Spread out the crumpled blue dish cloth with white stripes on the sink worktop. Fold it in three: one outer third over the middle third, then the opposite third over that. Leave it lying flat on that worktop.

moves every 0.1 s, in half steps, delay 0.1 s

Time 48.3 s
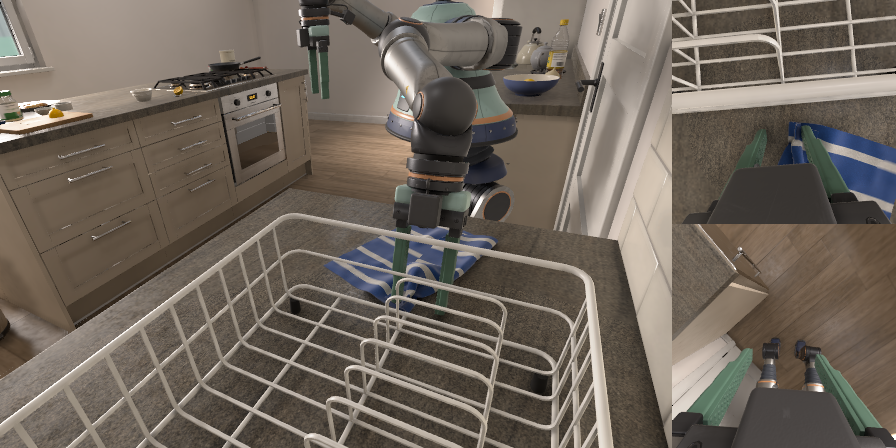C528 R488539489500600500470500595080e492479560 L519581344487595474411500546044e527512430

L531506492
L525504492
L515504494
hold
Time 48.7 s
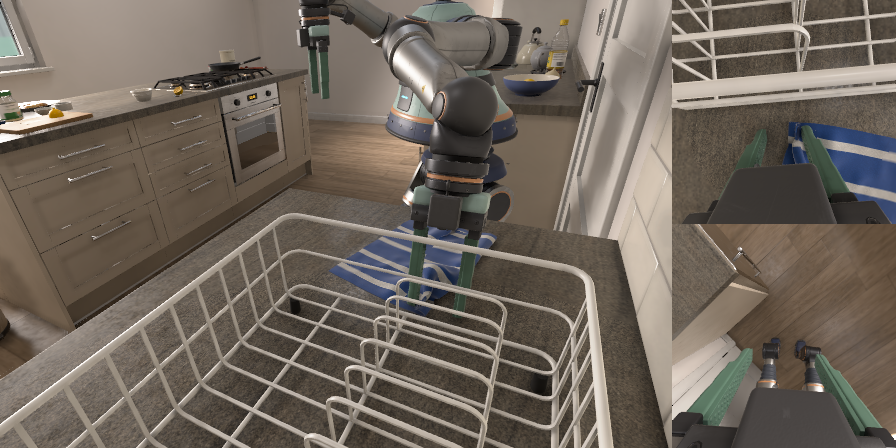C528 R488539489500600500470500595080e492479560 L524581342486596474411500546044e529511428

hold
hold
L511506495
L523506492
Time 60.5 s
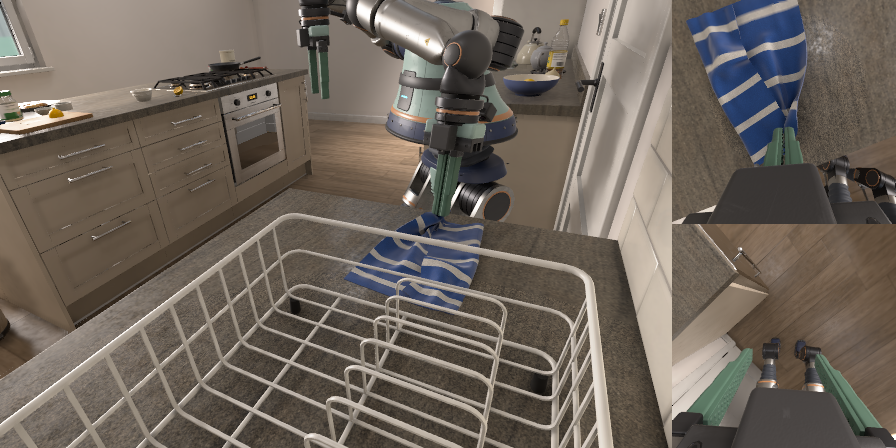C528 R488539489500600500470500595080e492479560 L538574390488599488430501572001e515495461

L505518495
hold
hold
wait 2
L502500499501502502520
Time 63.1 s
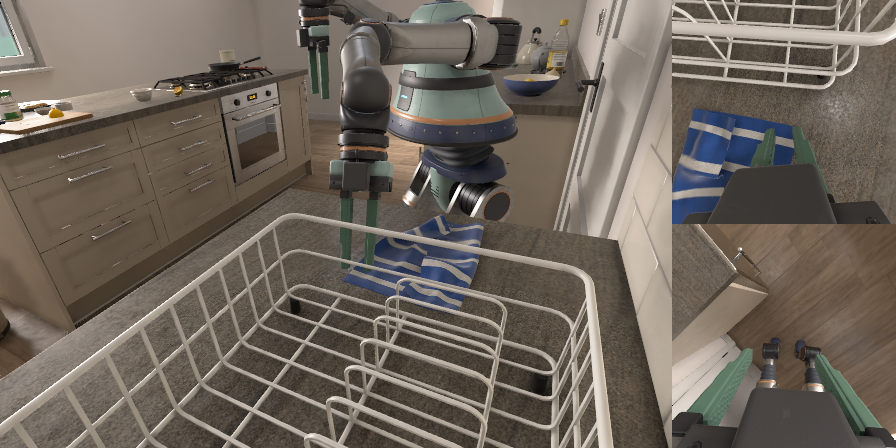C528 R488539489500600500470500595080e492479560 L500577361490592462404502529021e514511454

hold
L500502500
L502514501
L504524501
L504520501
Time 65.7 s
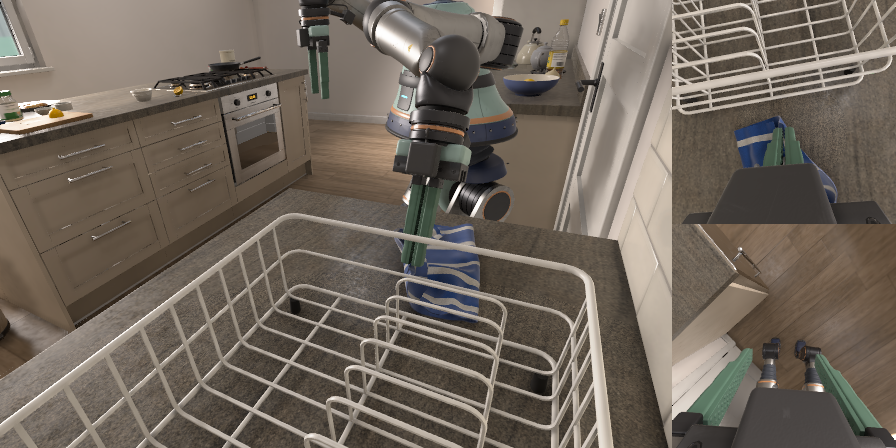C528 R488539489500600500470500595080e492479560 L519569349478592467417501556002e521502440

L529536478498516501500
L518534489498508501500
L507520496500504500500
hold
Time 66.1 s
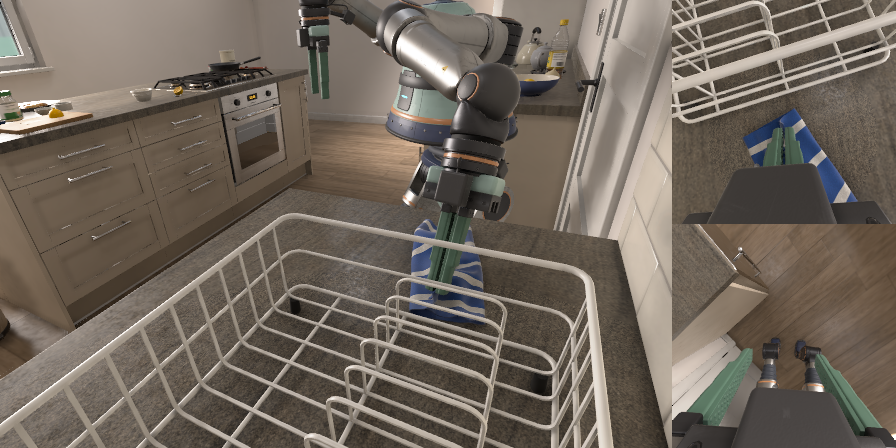C528 R488539489500600500470500595080e492479560 L525576345474591469424501565002e526505432

hold
hold
L500500500
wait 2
L509492494500488500500
L517484485500476500500
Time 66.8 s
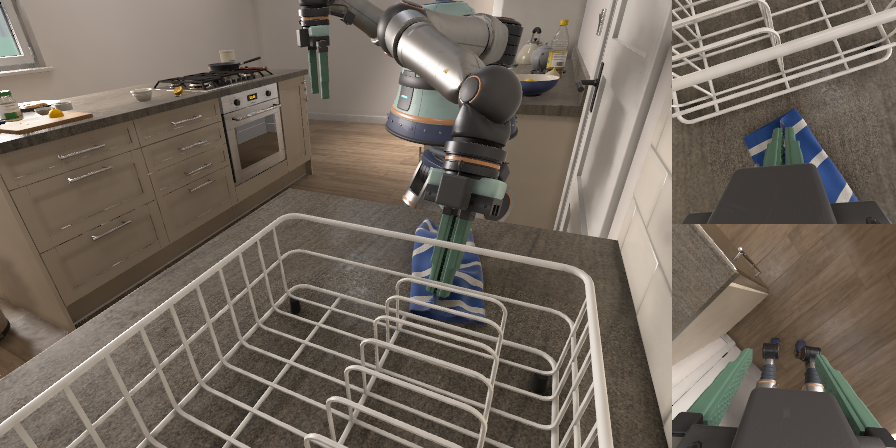C528 R488539489500600500470500595080e492479560 L525577345474591469424501565002e527506432

L524490481500472500500
L527502478500472500500
L524514481500476500500
L517518487500482500500
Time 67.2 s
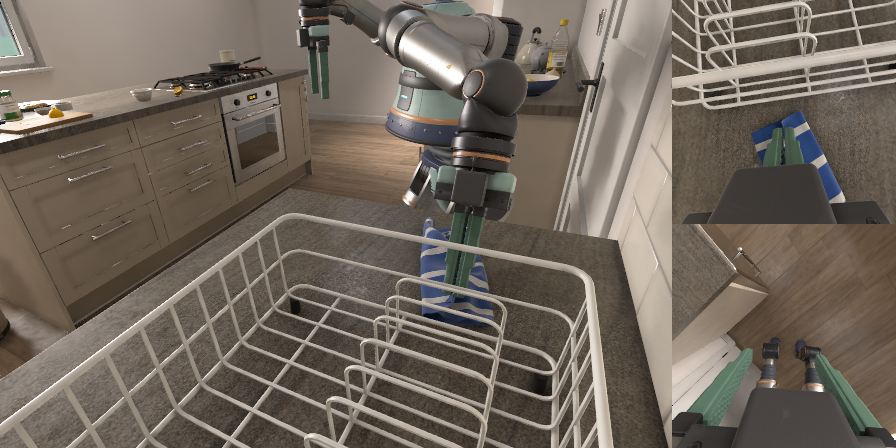C528 R488539489500600500470500595080e492479560 L529575341480592465413500550002e527506431

L509514496500490500500
hold
hold
hold
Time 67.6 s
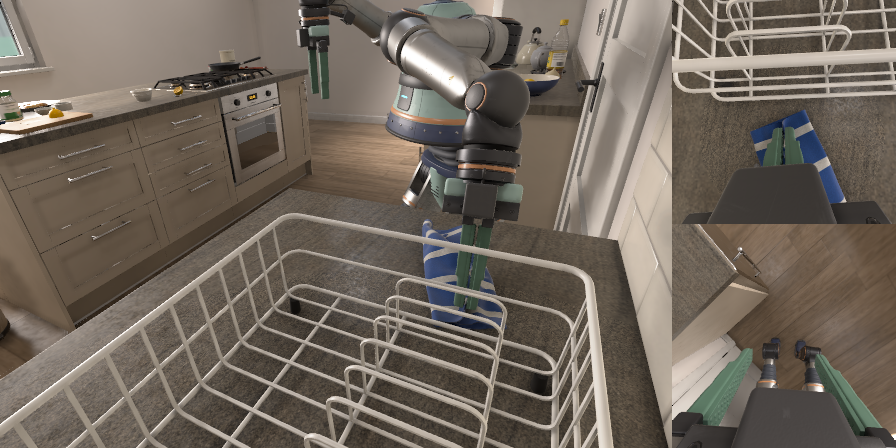C528 R488539489500600500470500595080e492479560 L532578339484592463409500542002e527508430

L501500498495498487520
L507500496487496474500
L513500495486494471500
L523500494488490470500
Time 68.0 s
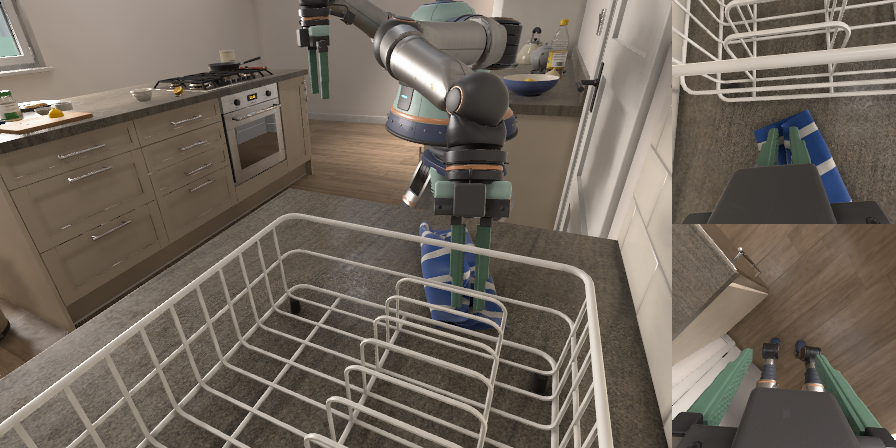C528 R488539489500600500470500595080e492479560 L533578339495591458409514540018e525511433

L530500490489492474500
L532500490490496478500
L537500490495498487500
L539496492499498496500
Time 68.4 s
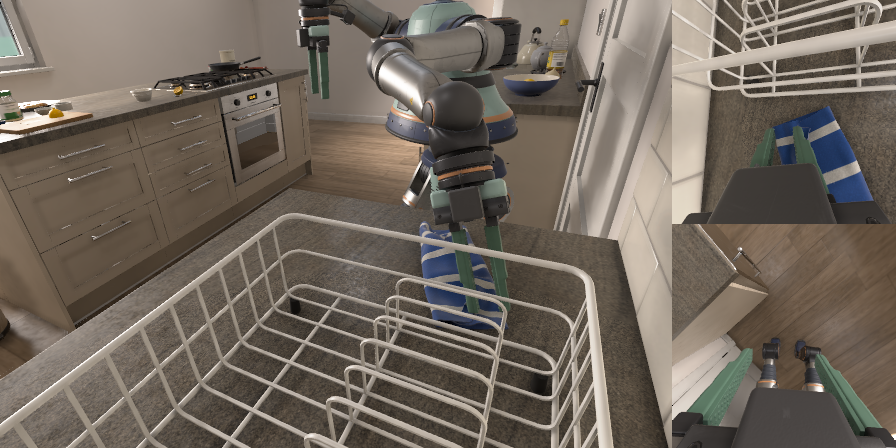C528 R488539489500600500470500595080e492479560 L539578337513586452412532534022e522518437

L537484501506498507500
L529472517512498515500
L519468551517498518500
L508468580519498516500
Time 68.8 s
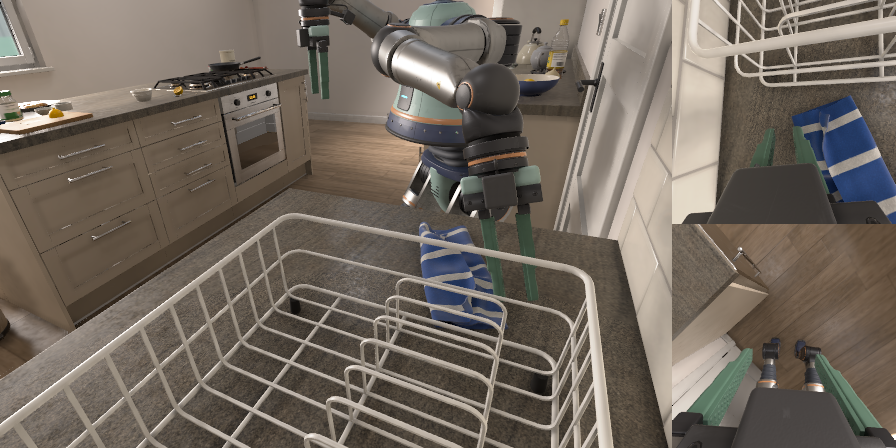C528 R488539489500600500470500595080e492479560 L546574339508590457409525534022e524513434

L500472597520498513500
L495476600522498513500
L487486601521498511500
L478496599519500508500
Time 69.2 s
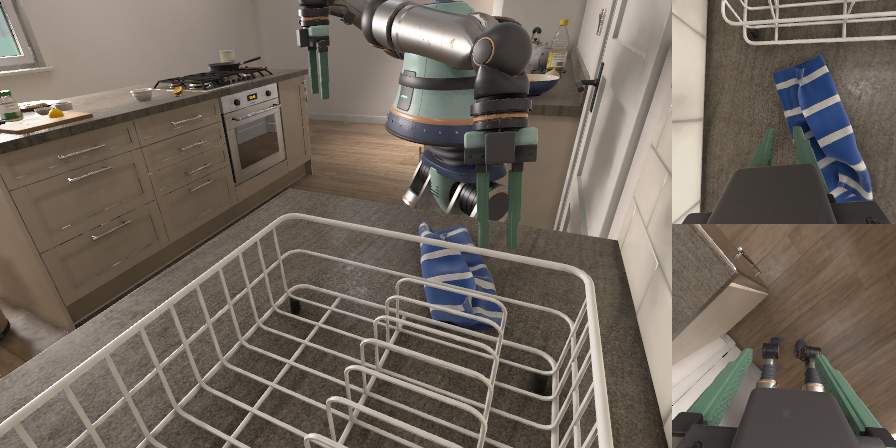C528 R488539489500600500470500595080e492479560 L546568359499595470407510535022e521502441

L469504595517500504500
L468506585515500502500
L472508569513500503500
L482506548509500502500e493490531
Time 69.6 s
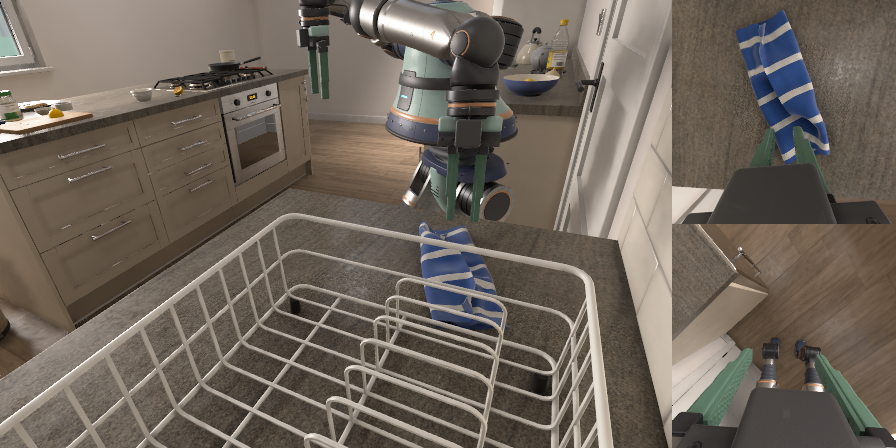C528 R488539489500600500470500595080e492479560 L540568378495598481407503536022e516498454

L490504525
L496502509502500499500
hold
hold
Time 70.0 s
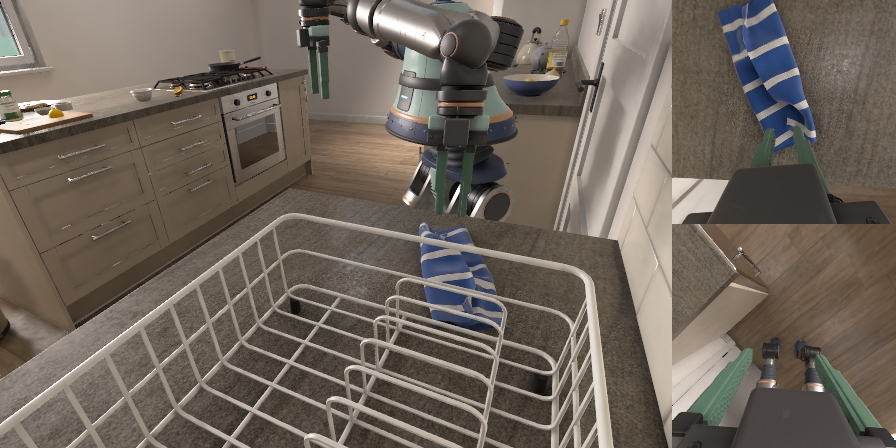C528 R488539489500600500470500595080e492479560 L538569383495598483407501536022e515497458

L498512501500510500500
L494524502500522500500
L494532502500526500500
L494532502500526500500
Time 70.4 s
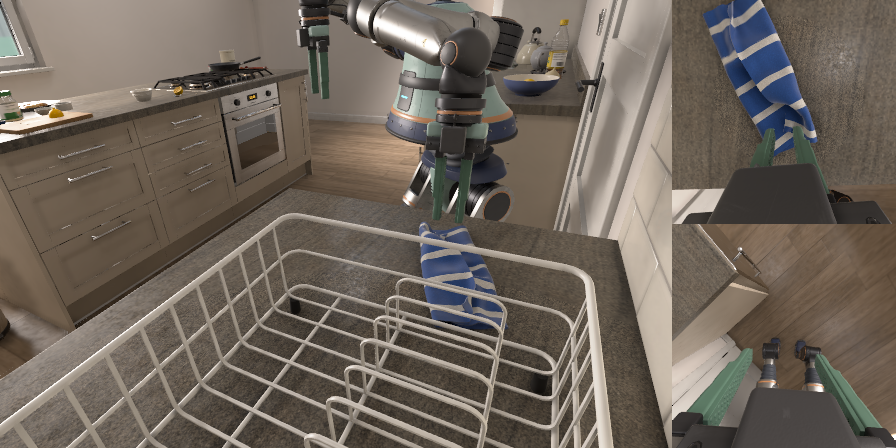C528 R488539489500600500470500595080e492479560 L538573384493599484411501545022e515498458

L496528501500520500500
L498524501500512500500
L498522501500506500500
L498518501
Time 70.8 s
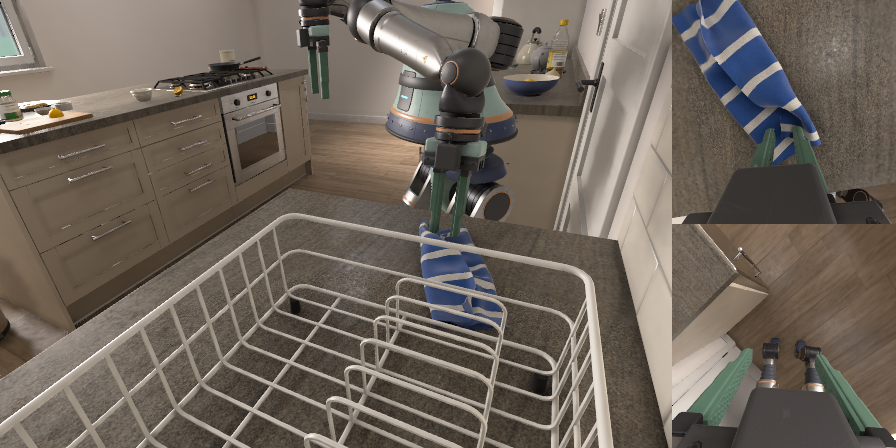C528 R488539489500600500470500595080e492479560 L537579384491599485417501556022e515500456

L498510501
hold
hold
L502502499500500500490
L503502497500500500490
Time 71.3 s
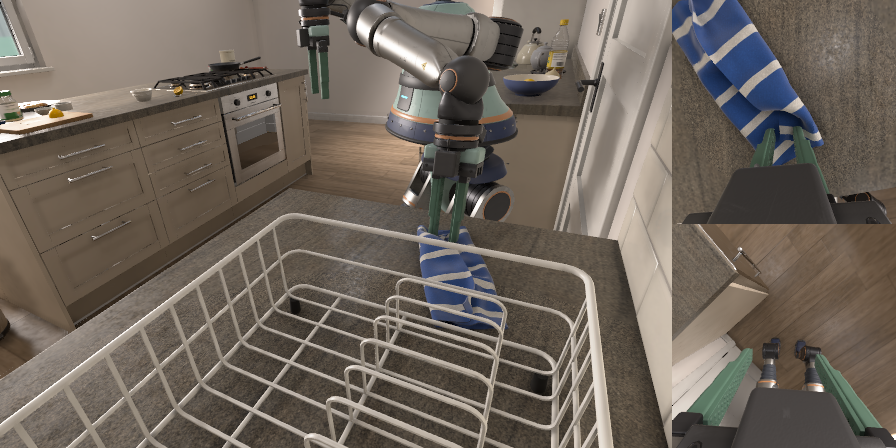C528 R488539489500600500470500595080e492479560 L537581384491599485418501557022e515501456

L503502497500500500490
L503502497500500500494
L504502499500500500495
hold
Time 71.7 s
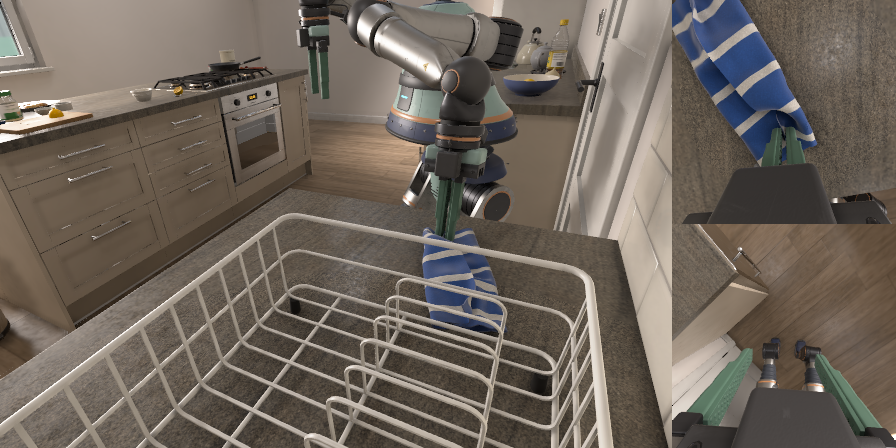C528 R488539489500600500470500595080e492479560 L537581383491599485418501557003e515502455

hold
hold
hold
L503492505500492500500
L509484510500482500500
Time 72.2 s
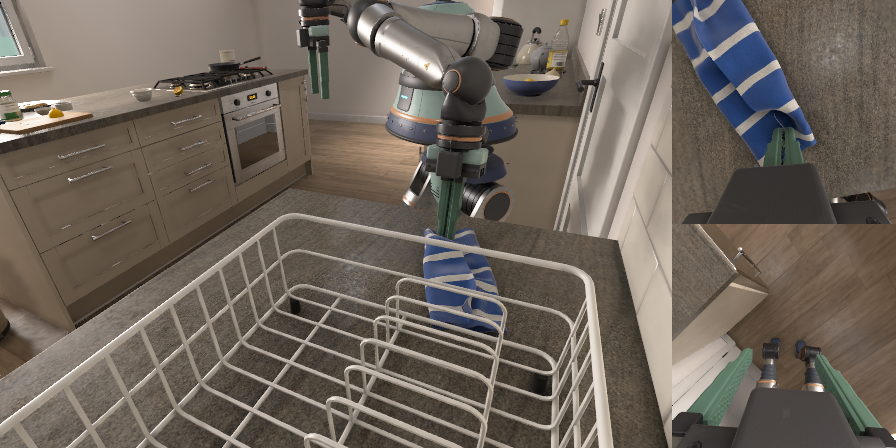C528 R488539489500600500470500595080e492479560 L538581383491599485417501556002e515501455

L510482516500476500500
L513484517500474500500
L515490517500472500500
L517496518500472500500
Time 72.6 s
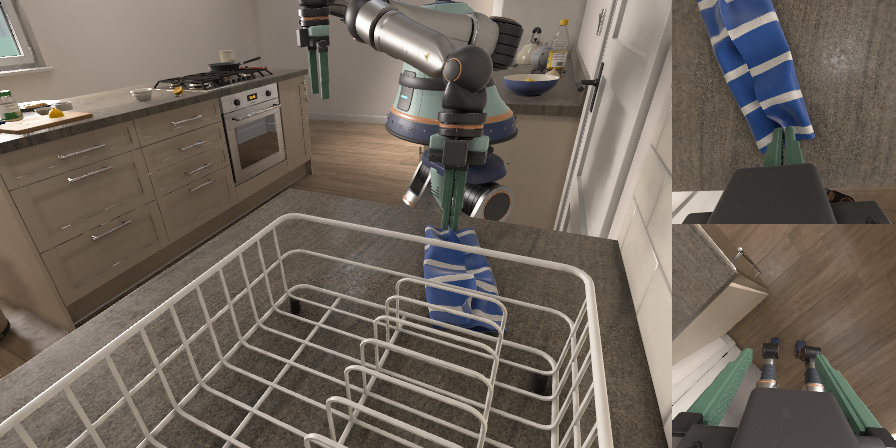C528 R488539489500600500470500595080e492479560 L540577387494598484408501540002e514500458

L517502516502472499500
L514504513502476499500
L508502508
L503500503499496498500
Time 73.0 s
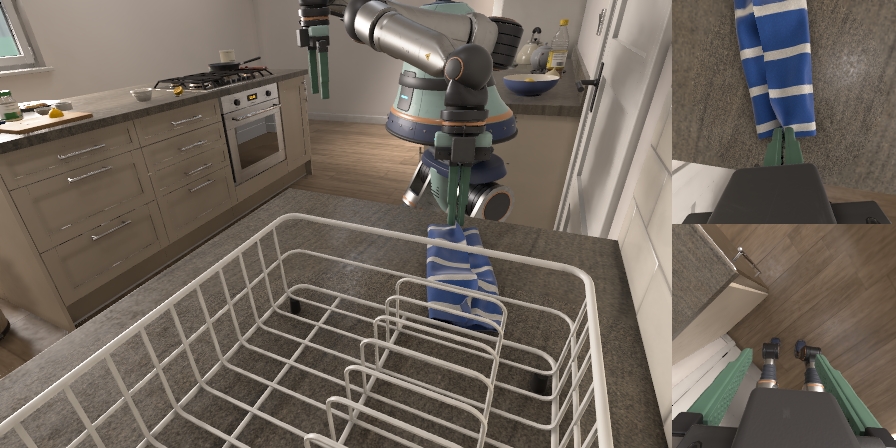C528 R488539489500600500470500595080e492479560 L543577390497599484403501523002e513500461

hold
L500502500500500500500
hold
hold
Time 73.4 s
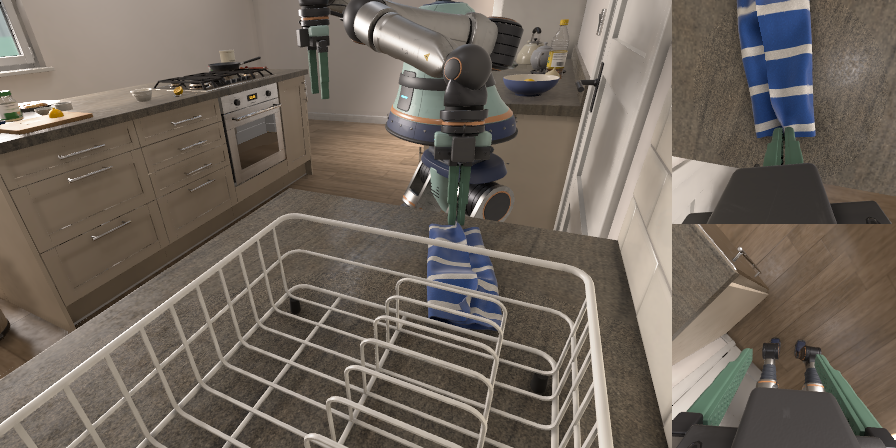C528 R488539489500600500470500595080e492479560 L543577390498599483402501522002e513500462

L506498498496500486520
L512498499493500475500
L518496497492500469500
L526498495492500469500
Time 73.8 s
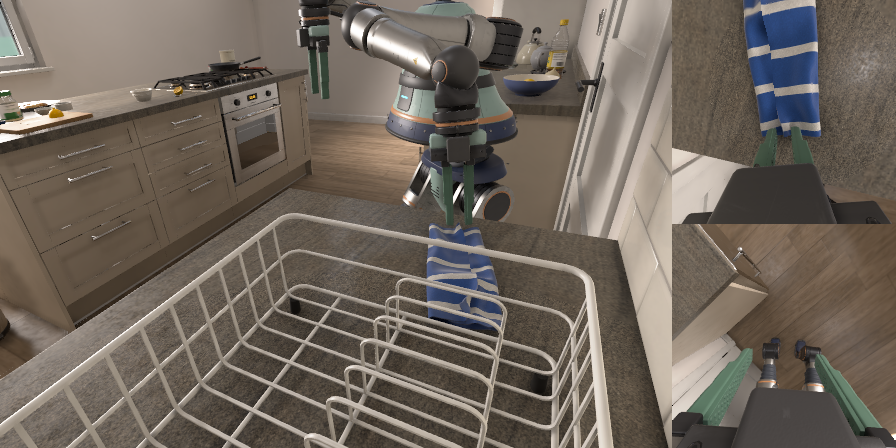C528 R488539489500600500470500595080e492479560 L545577390509598481403513522021e512503465

L533496491494500477500
L535492491497500488500e500502494
L532482488499500502500
L520474480498502515500
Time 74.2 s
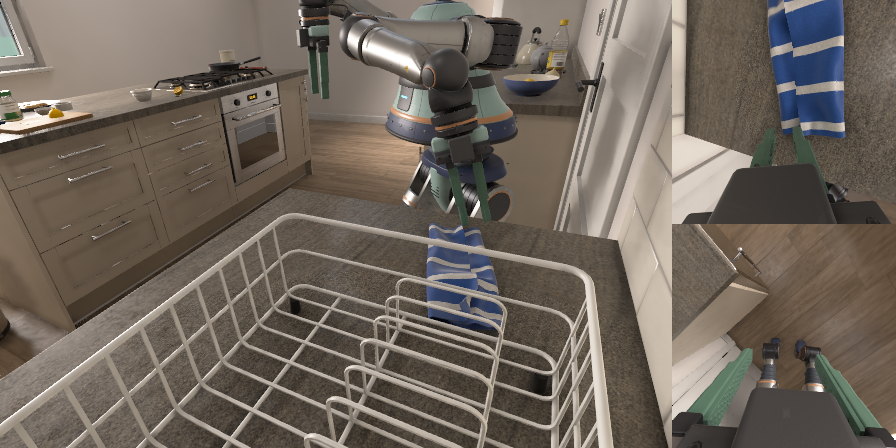C528 R488539489500600500470500595080e492479560 L552576388522595477406527521022e511508468

L499470465496502524500
L481470449494502526500
L464470435494502524500
L456474427491500523500
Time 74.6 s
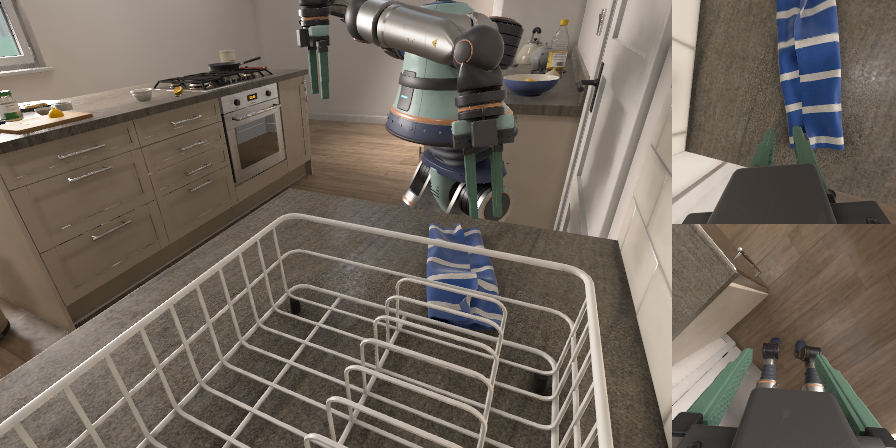C528 R488539489500600500470500595080e492479560 L551569380506596474403512522022e514500459

L452482419489500520500
L456494418487500514500
L461502421488500509500
L467508430489500505500
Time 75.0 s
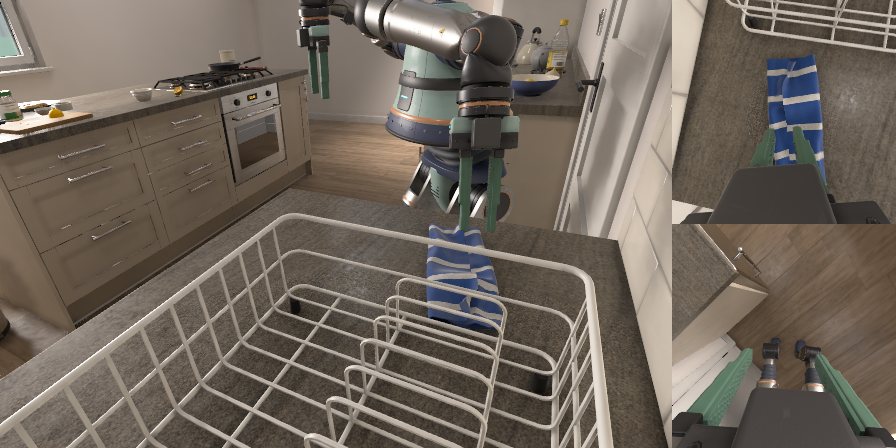C528 R488539489500600500470500595080e492479560 L541566362494594467402501521022e518498449

L475508444490500503500
L482506461492500502500
L490502478
hold
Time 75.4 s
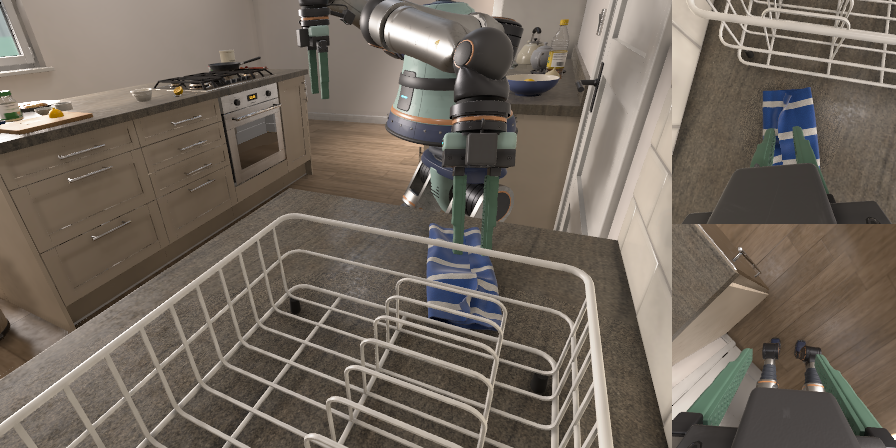C528 R488539489500600500470500595080e492479560 L537568352492592462402501521022e520502443

hold
hold
L495508487502506499500
L489514472504512499500
L488520460506516498500
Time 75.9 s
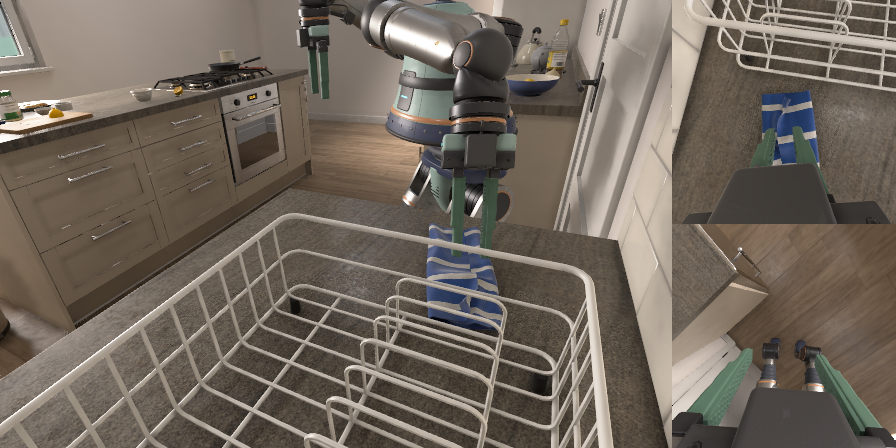C528 R488539489500600500470500595080e492479560 L536568350491592462403501523022e521502441

L485520456508516498500
L487520466506512498500
L492522475502510499500
L494522483500508500500
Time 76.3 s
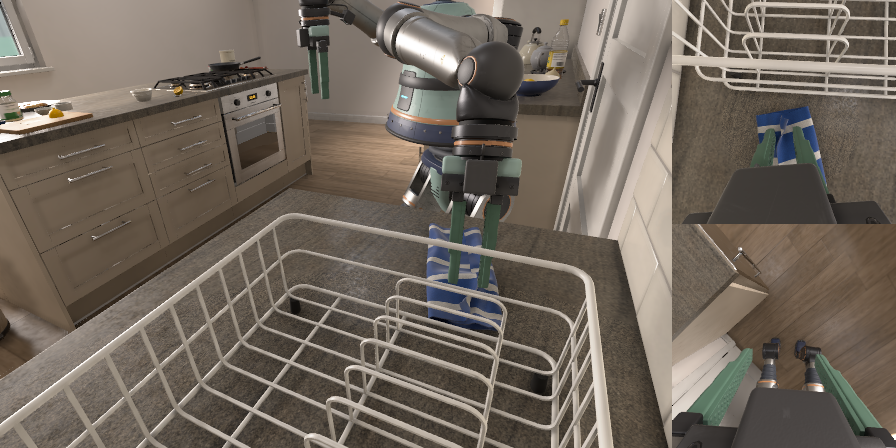C528 R488539489500600500470500595080e492479560 L533573342489594467406501533022e527506431

L495522487500506500500
L496522491
L498520492500502500500
L499512496
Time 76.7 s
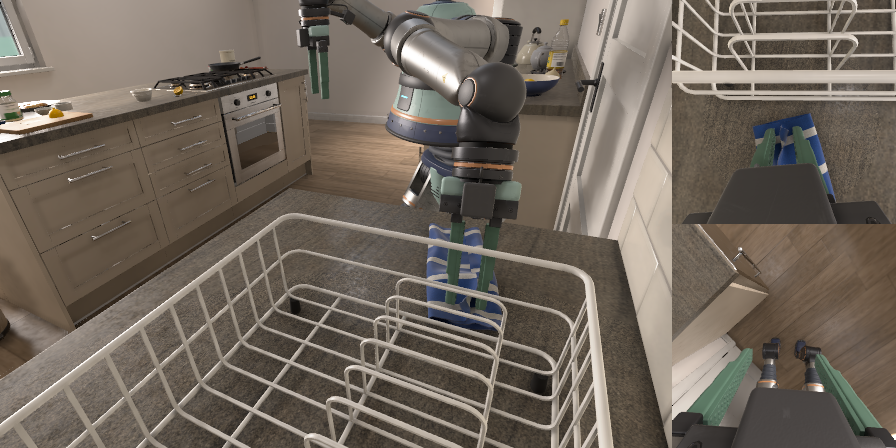C528 R488539489500600500470500595080e492479560 L532578339488594468407501538022e529510428

hold
hold
L500500500500500500490
L503502497500500500478
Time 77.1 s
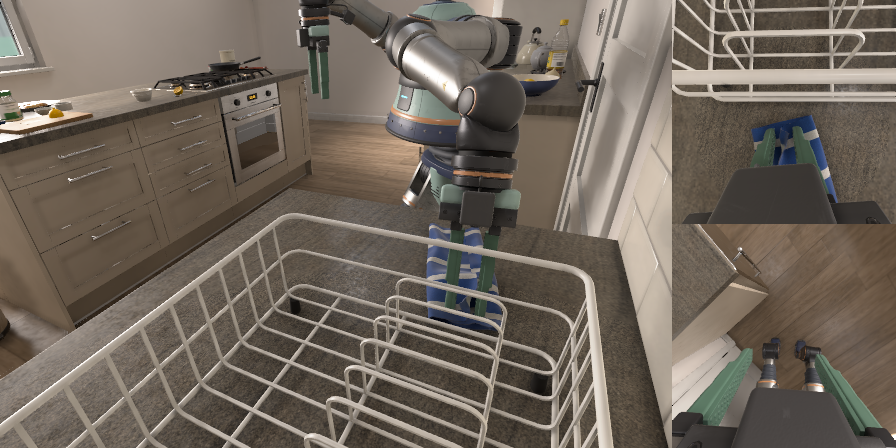C528 R488539489500600500470500595080e492479560 L531579339488594469408501538022e530511427

hold
L504500499
L504500499
hold
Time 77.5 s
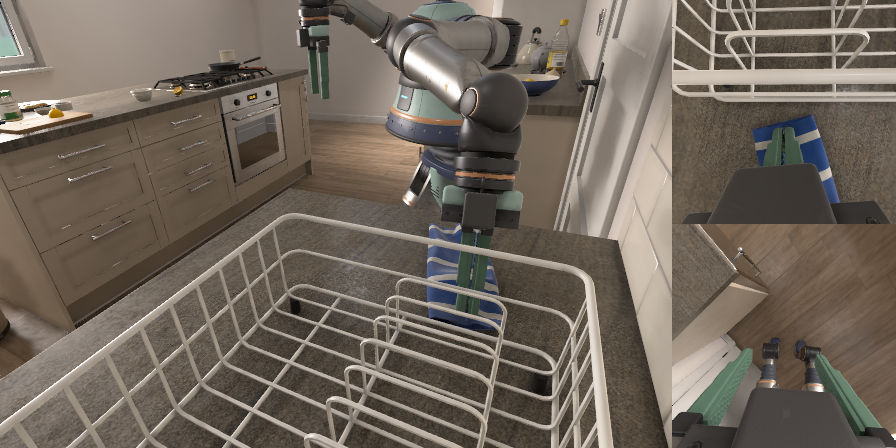C528 R488539489500600500470500595080e492479560 L532579338488594469408501538002e530511427

hold
hold
L505498495498492501500
L512496489496482501500
L515496486494478502500
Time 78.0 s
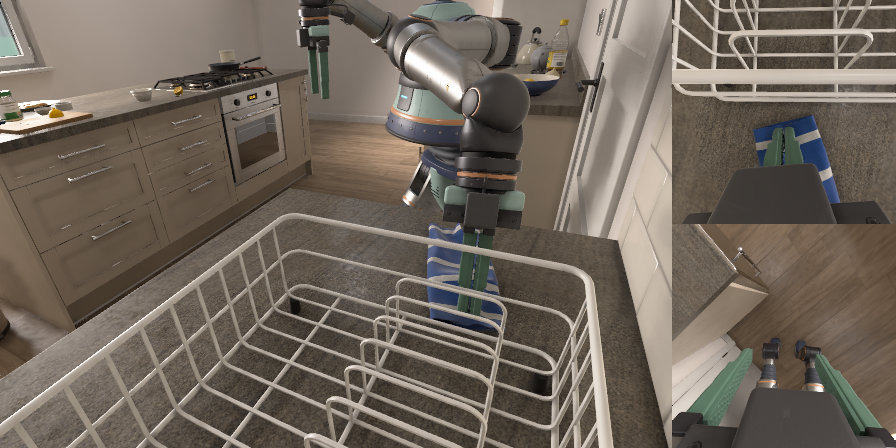C528 R488539489500600500470500595080e492479560 L533579338488594468407501536002e530511427

L515498486496482501500
L508500492498490501500
hold
L500500500
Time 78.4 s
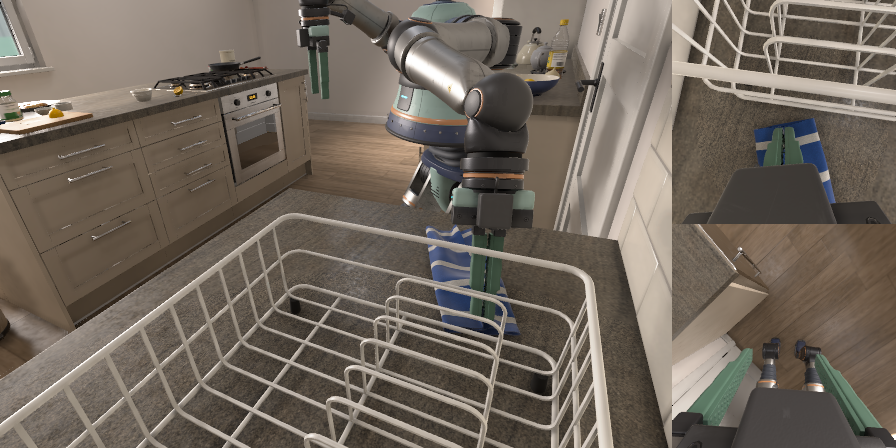C528 R488539489500600500470500595080e492479560 L535579335492593464403501524002e530512426

hold
L502500499500498500520
L506500498496498493500
L510498499492500486500
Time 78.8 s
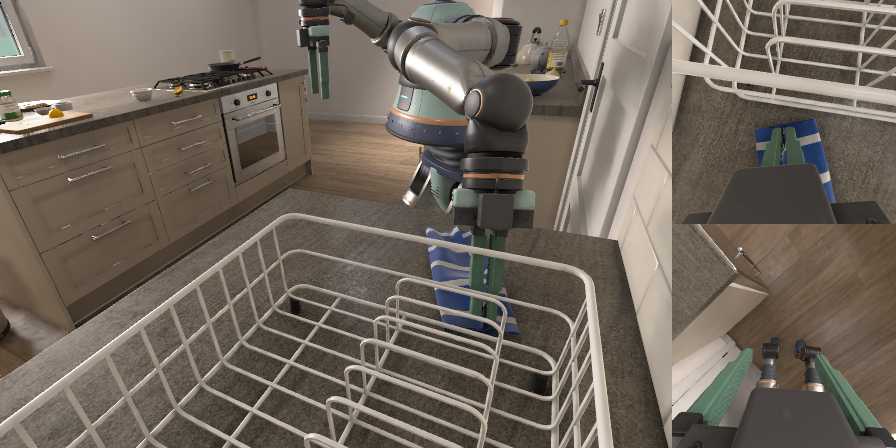C528 R488539489500600500470500595080e492479560 L536579335493593464403502523009e530512426

L518498497494500483500
L525500493496500485500
L521502494497500490500
L514504496
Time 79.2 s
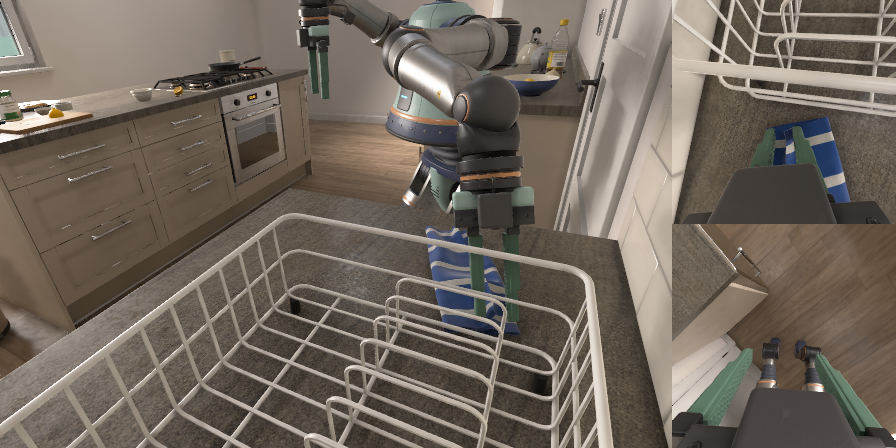C528 R488539489500600500470500595080e492479560 L540579334503591460404514523022e528515429

L508504498
L504506499
hold
hold
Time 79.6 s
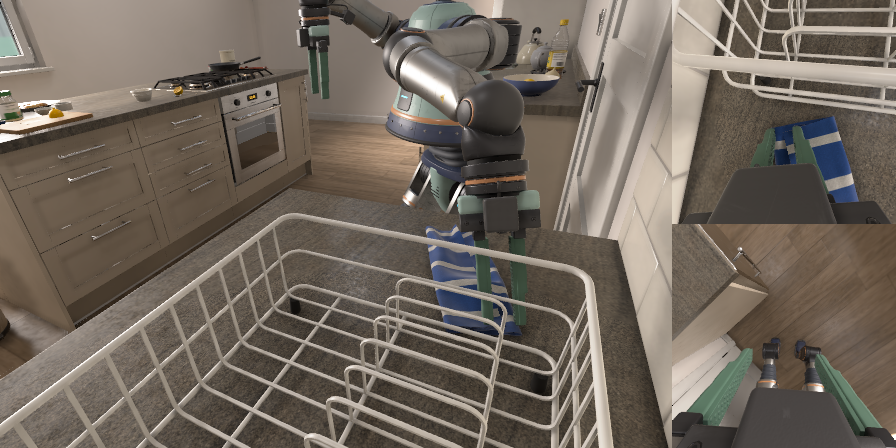C528 R488539489500600500470500595080e492479560 L541580334504591459404514523022e529515428

L501494502
L501488504501500504500
L501476510504500507500
L501466518507500511500
